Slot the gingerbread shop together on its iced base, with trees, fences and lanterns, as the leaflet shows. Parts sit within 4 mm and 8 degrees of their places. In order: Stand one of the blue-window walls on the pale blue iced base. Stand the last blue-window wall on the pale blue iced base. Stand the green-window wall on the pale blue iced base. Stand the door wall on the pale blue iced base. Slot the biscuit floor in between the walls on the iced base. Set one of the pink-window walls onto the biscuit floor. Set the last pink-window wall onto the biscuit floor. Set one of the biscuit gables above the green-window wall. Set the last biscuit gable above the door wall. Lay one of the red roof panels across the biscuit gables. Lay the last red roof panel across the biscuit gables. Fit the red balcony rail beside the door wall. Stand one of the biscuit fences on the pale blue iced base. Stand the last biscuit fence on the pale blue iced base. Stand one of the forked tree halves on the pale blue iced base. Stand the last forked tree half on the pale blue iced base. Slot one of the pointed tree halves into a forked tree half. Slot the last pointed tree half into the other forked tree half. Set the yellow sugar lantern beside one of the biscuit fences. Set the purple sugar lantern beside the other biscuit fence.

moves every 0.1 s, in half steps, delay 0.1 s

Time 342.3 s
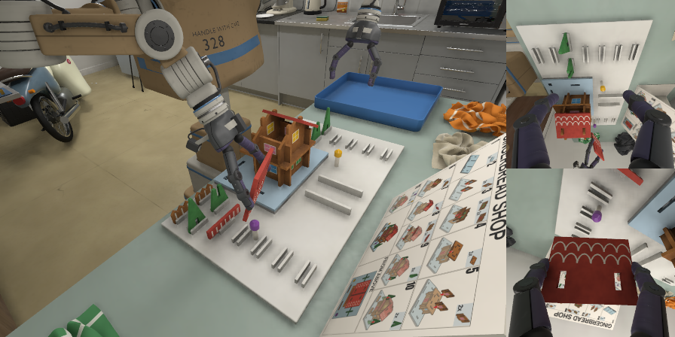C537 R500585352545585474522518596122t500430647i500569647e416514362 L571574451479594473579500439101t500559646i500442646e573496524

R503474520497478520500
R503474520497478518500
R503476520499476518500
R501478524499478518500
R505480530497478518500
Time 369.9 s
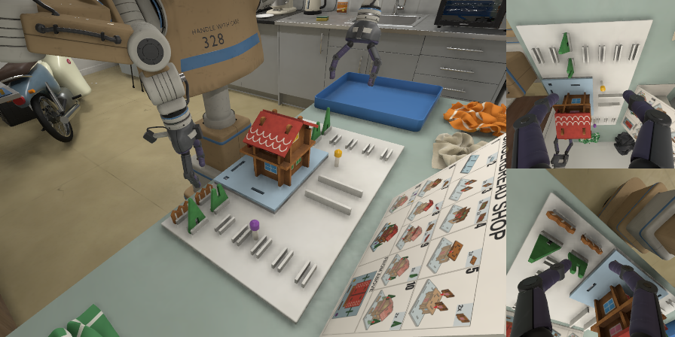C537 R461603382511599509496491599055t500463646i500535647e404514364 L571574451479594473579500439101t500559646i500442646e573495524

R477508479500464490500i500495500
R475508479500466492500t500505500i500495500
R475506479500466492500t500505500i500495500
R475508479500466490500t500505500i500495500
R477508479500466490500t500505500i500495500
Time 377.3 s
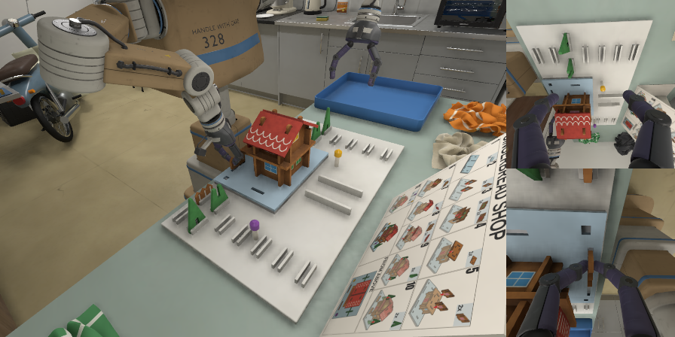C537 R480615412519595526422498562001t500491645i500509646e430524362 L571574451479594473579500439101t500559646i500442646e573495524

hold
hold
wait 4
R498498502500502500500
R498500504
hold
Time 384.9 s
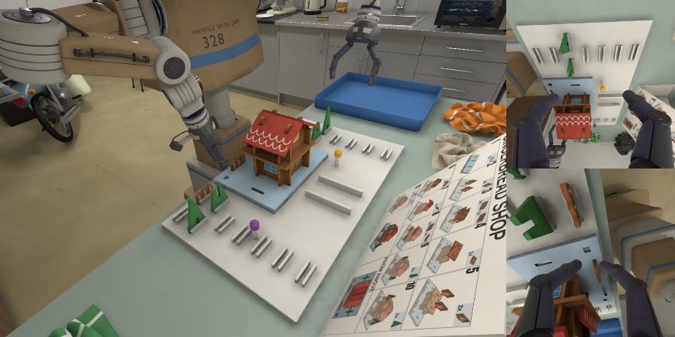C537 R471607400519596519449493586028t500477646i500522647e415519362 L571574451479594473579500439101t500559646i500442646e573495524

R481494479498534508500e488490502
R486496482498534508500t500496500i500505500
R488498486498534510500
R490500490496534510500t500495500i500506500
R494498492496534508500t500496500
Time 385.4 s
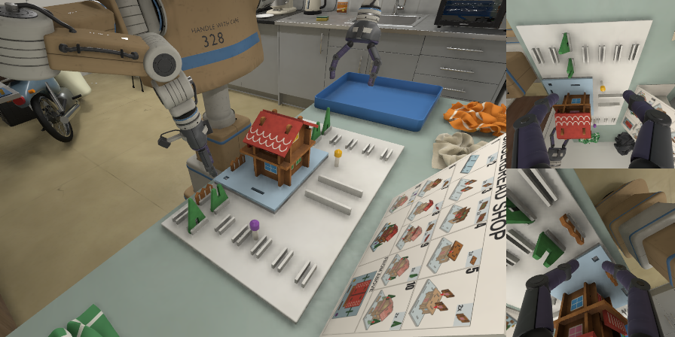C537 R467607394516598513478491597037t500473646i500527647e413518362 L571574451479594473579500439101t500559646i500442646e573495524

R494498492498534508500t500495500i500505500
R492500490498534508500t500496500i500504500
R492500490498534508500t500495500i500505500
R492500490498534508500t500496500i500504500
R492500492498534508500t500495500i500506500
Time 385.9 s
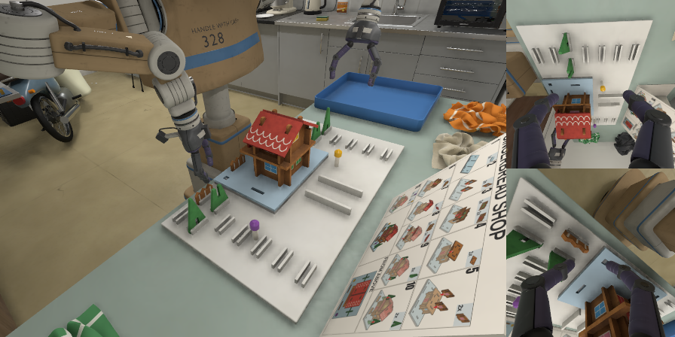C537 R465608391512599507509492599051t500466646i500533647e415518362 L571574451479594473579500439101t500559646i500442646e573495524

R492500490496534508500t500496500
R492500490496534508500t500495500i500506500
R494500490498534508500t500495500e516490500
R492500492498534508500t500495500i500505500
R492500490498532508500t500496500i500505500
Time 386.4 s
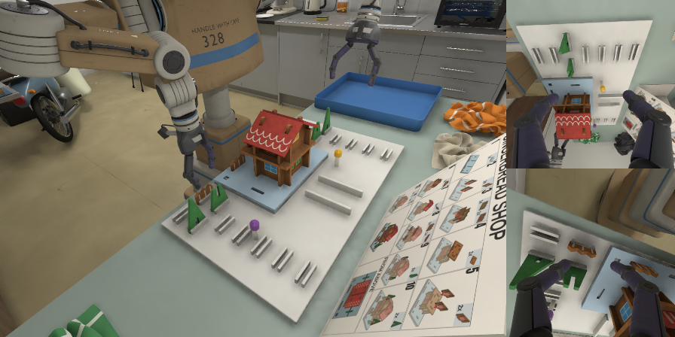C537 R463609388507600502539495592064t500459646i500540647e418516362 L571574451479594473579500439101t500559646i500442646e573496524

R492500490498532508500t500495500i500505500
R494506492498528508500
R494512496498522506500t500498500
R496518498498514504500
R498524500
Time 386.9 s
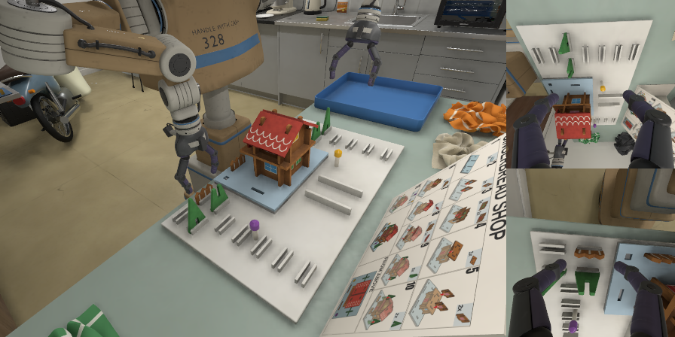C537 R461611386501600500560500580075t500454646i500545647e421517362 L571574451479594473579500439101t500559646i500442646e573495524

R498526502
R498528504
R500526502
R498526502
R498518502
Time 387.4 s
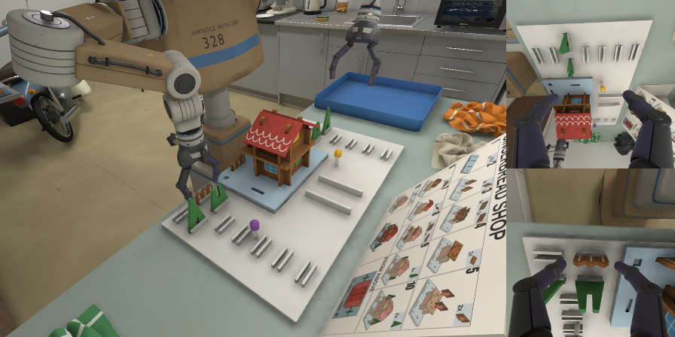C537 R461618386500600500561500579075t500454646i500545647e422522361 L571574451479594473579500439101t500559646i500442646e573495524

R498510502
R500504504
hold
hold
hold
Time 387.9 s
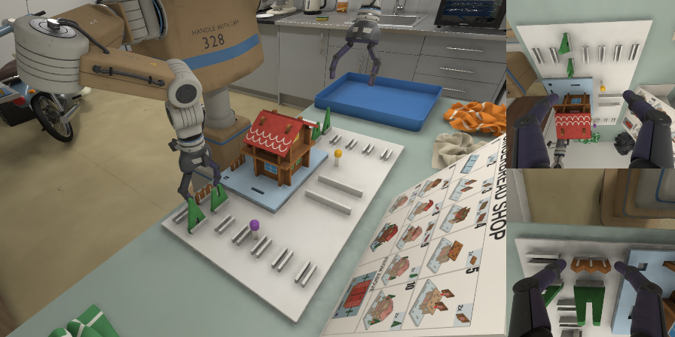C537 R461621386500600500561500579075t500454646i500545647e423523361 L571574451479594473579500439101t500559646i500442646e573495524

hold
Rt500503500i500496500
Rt500510500i500487499
Rt500504500i500494500
Rt500512499i500484498
Rt500505500i500495500
Rt500501500i500499500
Rt500508499i500487498
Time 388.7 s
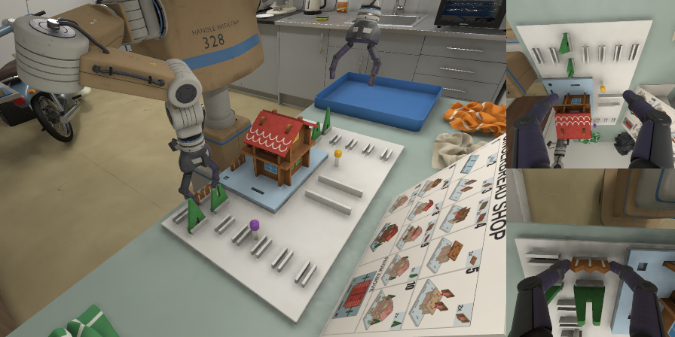C537 R461621386500600500561500579055t500462646i500535646e423523361 L571574451479594473579500439101t500559646i500442646e573495524

Rt500518496i500473493
Rt500525493i500463487
Ri500465488
Rt500526493i500463487
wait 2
R498494504
R498490504
R500484502
R500476504
R500468506
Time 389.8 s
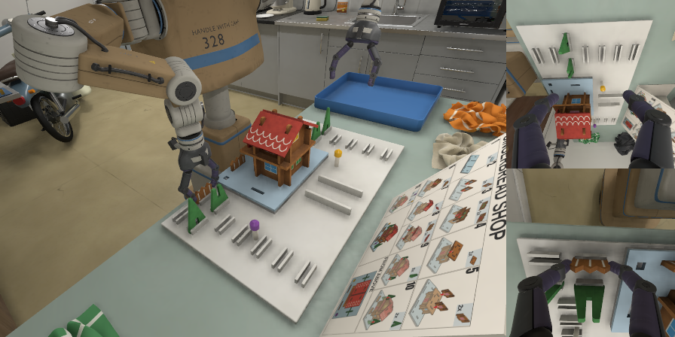C537 R461619386500600500561500579053t500464645i500534646e422522361 L571574451479594473579500439101t500559646i500442646e573495524

R502460510
R506454516
R513452524e522466501
R523460539
R536470557
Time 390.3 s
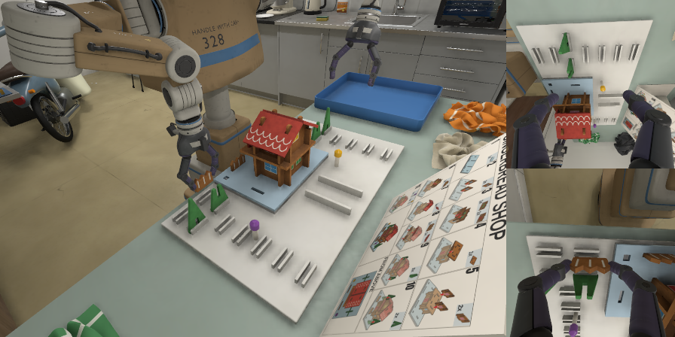C537 R463609390501600500561500579053t500464645i500534646e426515362 L570574451479594473579500439101t500559646i500442646e573496524

R548482573
R554490581
R556494582
R558496584
R558498582e604496555
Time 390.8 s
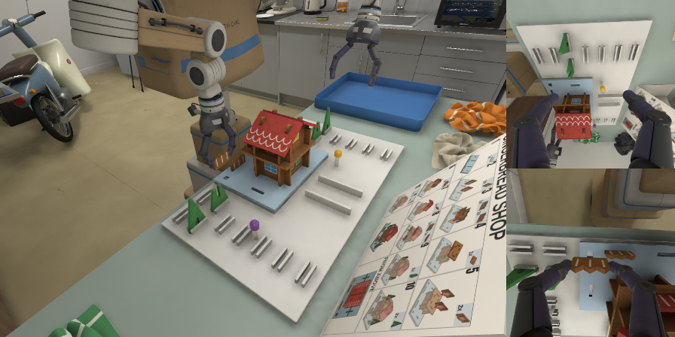C537 R476606408500600499561501579053t500464645i500534646e454513370 L571574451479594473579500439101t500559646i500442646e573495524

R558498580500500500500
R558498578e586488568
R556500578e578484574
R556506576500500498500
R554514575
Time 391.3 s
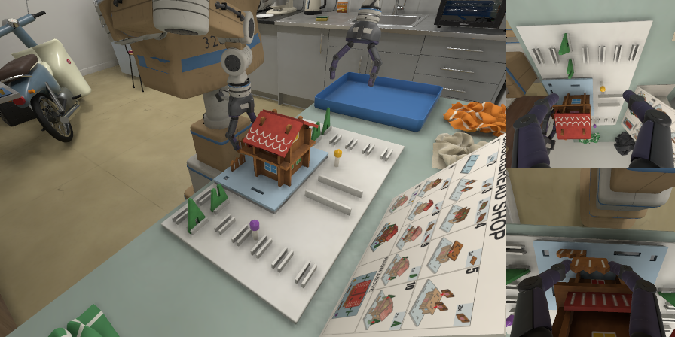C537 R492606428499600499562502579053t500464645i500534646e477510388 L571574451479594473579500439101t500559646i500442646e573495524

R548524563
R537528549
R523526529500500498500
R510522516
R502514504
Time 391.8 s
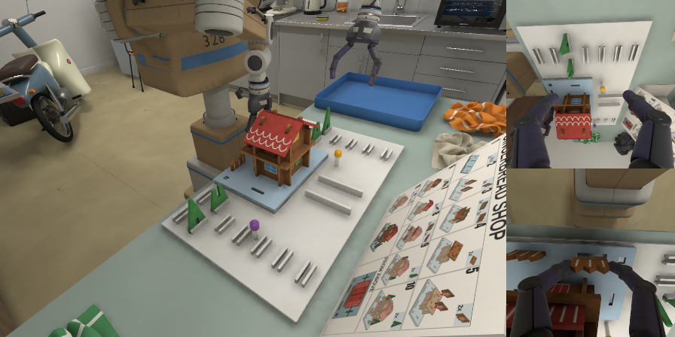C537 R503613441499600498562502579053t500464645i500534646e486517399 L571574452479594473579500439101t500559646i500442646e573495524

R498508500
hold
R496500500
hold
hold
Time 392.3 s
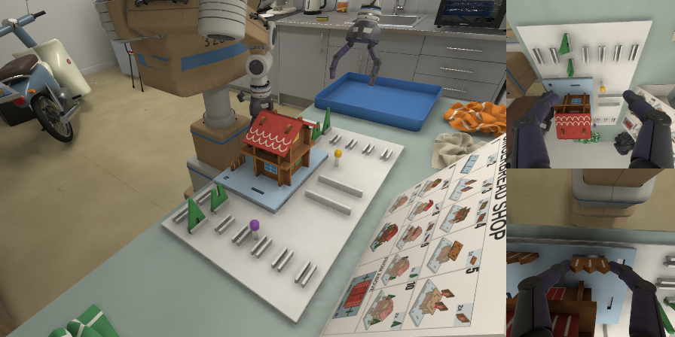C537 R503615441500600499561501579053t500464645i500534646e486518399 L571574452479594473579500439101t500559646i500442646e573495524

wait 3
R496498498
R496498496
hold
R496498500
hold
hold
R496500500
